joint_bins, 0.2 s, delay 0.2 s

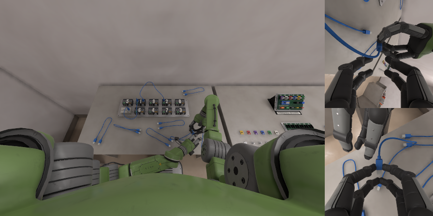R joints 15 -25 74 35 71 -151 -11, 337 -232 87, -45 26 -86, 49 87 0, 8, tips 19 -11 145, 18 13 145, -18 6 145, -18 -3 146. L joints -75 -19 8 100 -23 -38 -120, 271 -230 114, 50 -73 -47, 44 -26 86, 27, tips 19 21 146, 18 -21 147, -18 -22 147, -18 21 147. Torso joints 819. Base. Head 0 60. Camera 98 -1 849, 50 0 -87, 0 -100 0

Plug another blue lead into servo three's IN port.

128 128 128 128 128 128 128 0 128 128 128 128 128 128 128 128 128 128 128 128 136 130 128 124 138 133 113 54 128 128 128 128 128 128 128 128 128 128 128 128 128 128 128 128 128 128
